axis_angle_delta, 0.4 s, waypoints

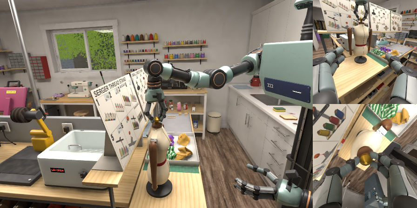R 669 -85 395, -2 0 -100, -90 -43 2, 21, tips 0 -19 145, 12 19 146, -12 19 146. L 393 192 272, 64 -77 0, -77 -64 0, 99, tips 0 59 146, 12 -58 147, -12 -58 147. Base. Camera 741 640 692, -10 -95 -29, -99 12 -4

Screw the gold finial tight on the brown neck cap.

right position: 0.0 0.1 0.1; rotation: -0.23 0.06 -0.97 0.5; gripper: 1.8; thumb: 0.0 0.1 0.0; index: 0.0 0.0 0.0; middle: 0.0 0.0 0.0
left position: 0.0 0.0 0.0; rotation: 0.65 -0.08 -0.75 0.7; thumb: 0.0 0.0 0.0; index: 0.0 0.0 0.0; middle: 0.0 0.1 0.0
base: 0.0 0.0 0.0
